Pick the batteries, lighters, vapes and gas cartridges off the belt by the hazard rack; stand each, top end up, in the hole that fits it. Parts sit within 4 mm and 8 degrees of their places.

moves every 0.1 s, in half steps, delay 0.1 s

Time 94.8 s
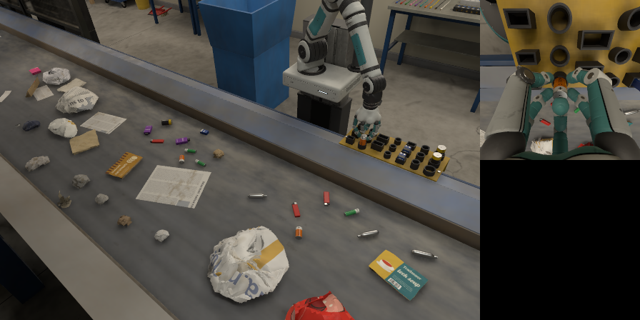C542 R621748557500600499493499400032t500470647i529491647m513516649r513483593l481493649e592611621

R499512502500500500500
hold
hold
hold
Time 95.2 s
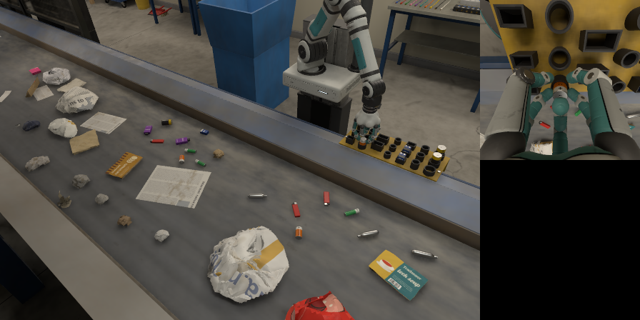C542 R621751557500600499493499400032t500470647i529491647m513516649r513483593l481493649e593612619

Rt500485500i508497500m504506501l494498500
Rm504505500
Rt500487500i508497500m504505500l494498500
Ri509497500m502503499l495499500
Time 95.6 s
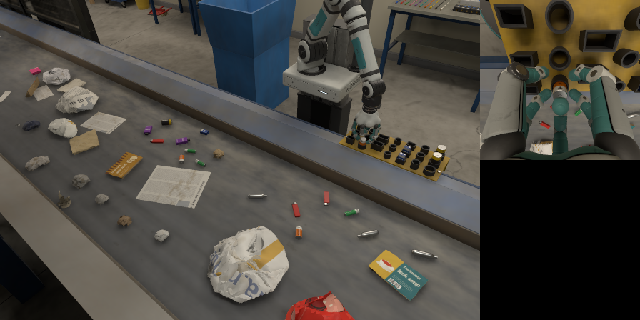C542 R621751557500600499493499400044t500456647i536488647m516520649r513483593l477492648e593612619

Ri508497500m501502499l497499499
Ri506498500m500501498
Rl499500499
hold
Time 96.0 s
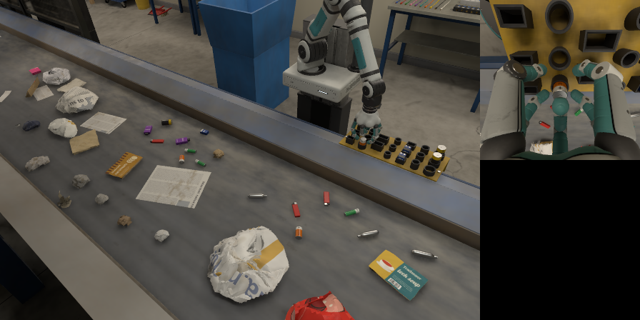C542 R621751557500600499493499400048t500453647i544485647m517522647r513483593l474491647e593612619

hold
R497476503
R497452501500502500500
R495450496500506500500
R491462485500514500500
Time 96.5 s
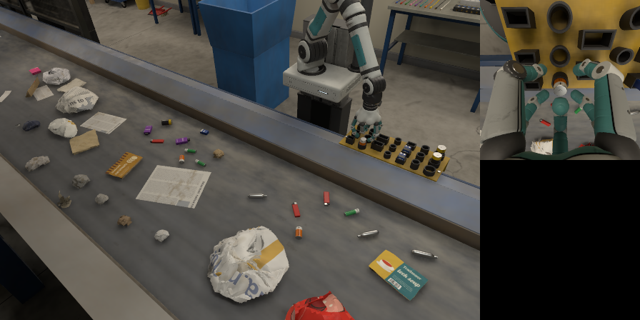C542 R621746556500600499493499400048t500453647i545485647m517523647r513483593l473491647e592610622

R482476461500530500500
R473486439500546500500
R459500420502562501500
R448512406500576500500
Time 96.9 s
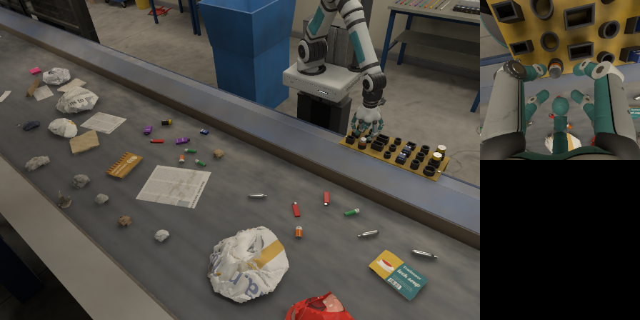C542 R619741551500600499476499403048t500453647i545485647m517523647r513483593l473491647e590611621

R440526400500582500500
R435534402500582500500
R427540403498582499500
R422542405496580498500
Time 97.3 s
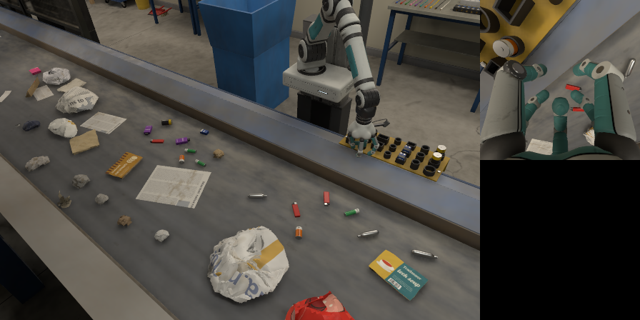C542 R605746527500600501423500437048t500453647i545485647m517523647r513483593l473491647e588620605

R416544409496580494500
R412544414492580488500
R407542418485578484500
R405540424481576483500
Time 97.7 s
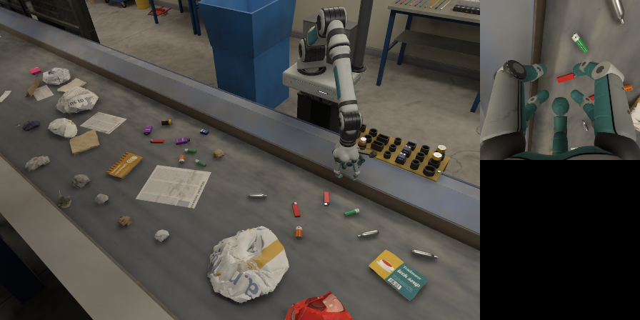C542 R588756507505600498400505492048t500453647i545485647m517523647r513483593l473491647e579633591

R401542427477576483500
R400542430475576487500
R396542435474576490500
R397540442472572494500
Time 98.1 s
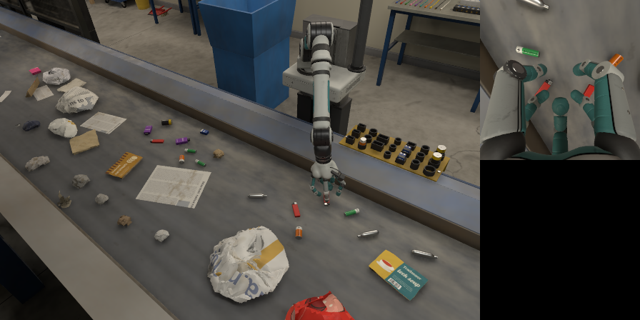C542 R567765490510597479413519546048t500453647i545485647m517523647r513483593l473491647e568642584

R406534451475564497500
R422528460480552500500
R444520473486536502500
R465512484492522503500
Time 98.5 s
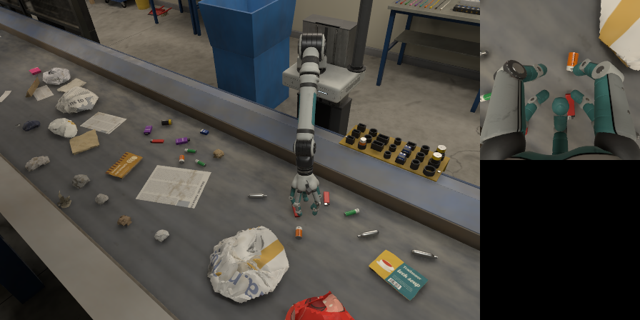C542 R548772478501593463441531575048t500453647i545485647m517523647r513483593l473491647e561651580

R485504495495512502500
R496498500
hold
hold
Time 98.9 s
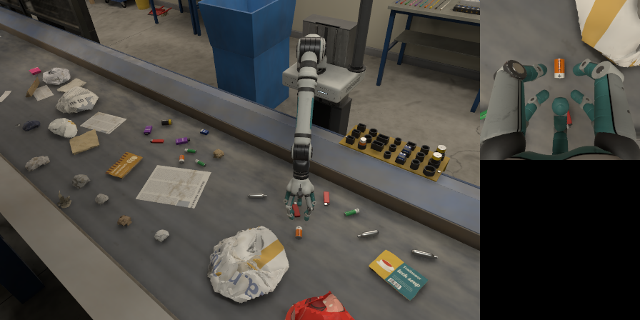C542 R541775475494591458453534581048t500453647i545485647m517523647r513483593l473491647e560654579

hold
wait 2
R499514488
R497534472
R495552467
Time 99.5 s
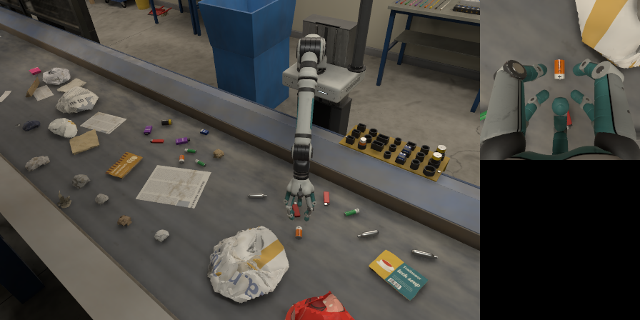C542 R541776474494591458453534581048t500453647i545485647m517523647r513483593l473491647e560655578

R496554470500498500500
R497548483
R499536497
R498522504
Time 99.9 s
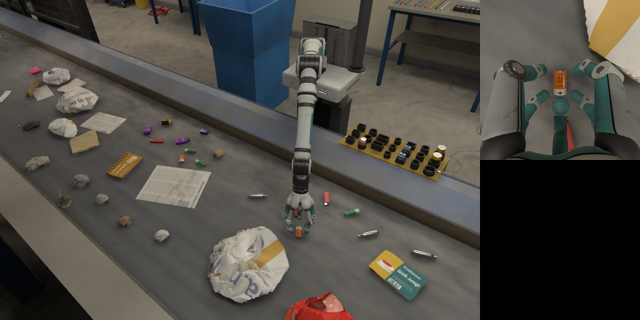C542 R540788467494591459452534581048t500453647i545485647m517523647r513483593l473491647e559670574

R501512503
R499504502
hold
hold
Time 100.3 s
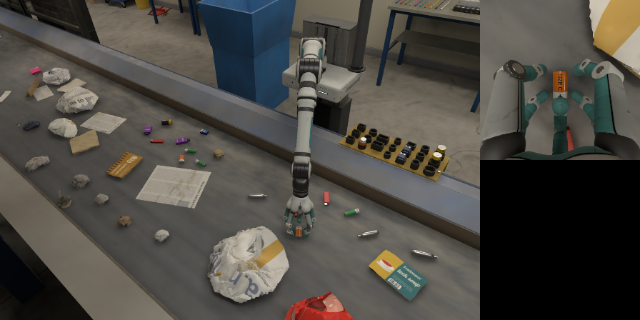C542 R540792467494591458452534581048t500453647i545485647m517523647r513483593l473491647e559673573

hold
R501496503m498498501l503501501
hold
hold
Rm498498501l503501501
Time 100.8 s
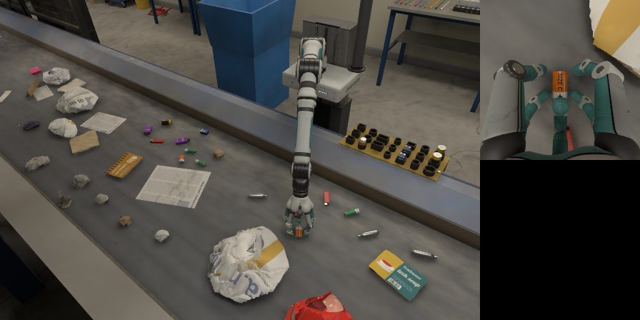C542 R540792467494591458452534581047t500453647i545485647m516522648r513483593l475492648e559673573

Rm498498500l503501500
Rm499498500
Rm499498500l503501500
Rm499498500
Rm498498500l503501500
Rm498498500l504501499
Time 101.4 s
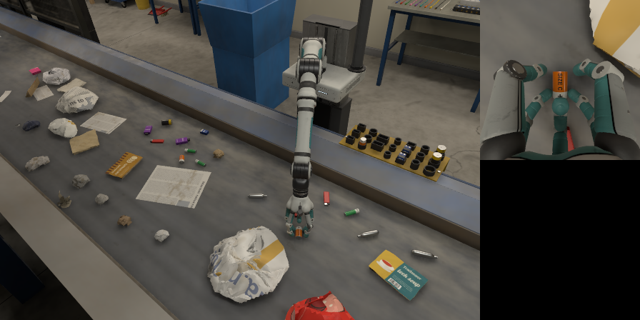C542 R540792467494591458452534581044t500453647i545485647m513518648r513483593l479493649e559673573

Rm498497500l504502499
Rl504502499
Rm498497499l504502499
Rm497496499
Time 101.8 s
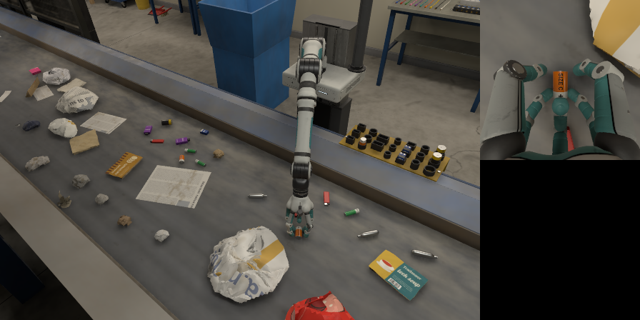C542 R540792467494591458452534581043t500453647i545485647m512517649r513483593l482494649e559673573

hold
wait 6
R499500502
R499502502
R499492497
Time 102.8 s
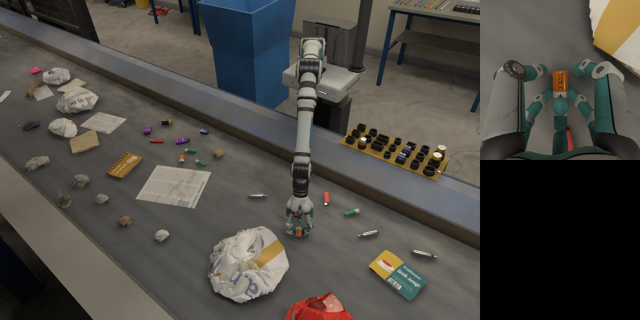C542 R540792467494591458452534581043t500453647i545485647m512516650r513483593l482494649e559673573

R499482493
R499472484502500501500
R497470479
R495474473503500499500
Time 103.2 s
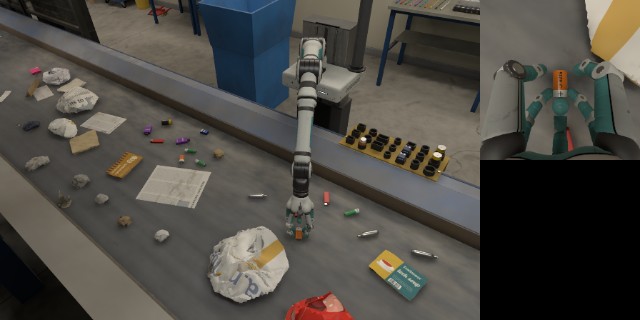C542 R540788464494591459452533581043t500453647i545485647m512516650r513483593l482494649e559673573

R495480473503500499500
R496486476
R498488481502500501500
R498472490
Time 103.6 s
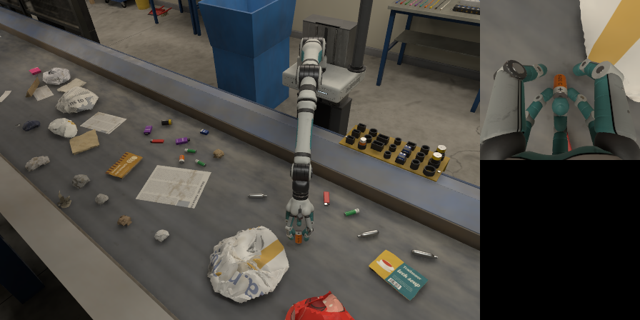C542 R539785459494592461452532582043t500453647i545485647m512516650r513483593l482494649e559679572

R499448497
R501426503
R500416504
R500424504
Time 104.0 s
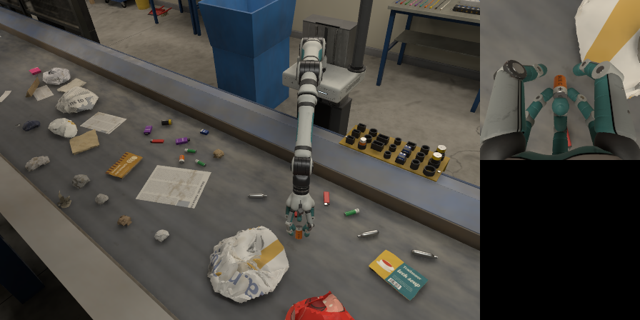C542 R539774457494592461452531582043t500453647i545485647m512516650r513483593l481494649e559675573

R498444504
R499470502
R499488502
hold
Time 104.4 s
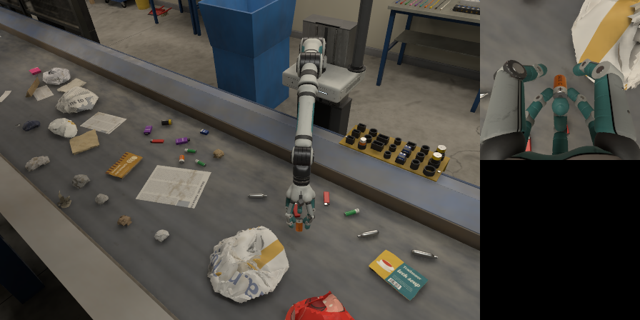C542 R539764457494592461452531582043t500453647i545485647m512516650r513483593l481494649e560667574

hold
R500496504
hold
R500496504
R502496505
hold
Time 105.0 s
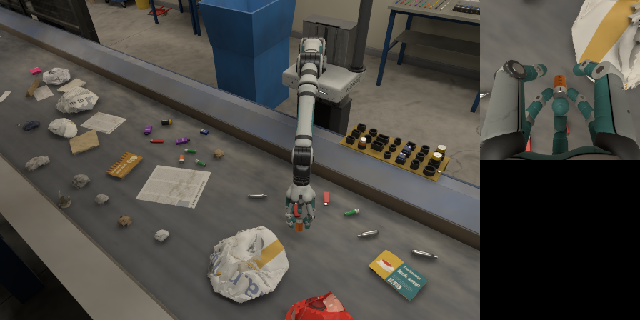C542 R539764457494592462452531582043t500453647i545485647m512516650r513483593l481494649e560667574

hold
hold
R501488507500498500500
R511478514503492499500
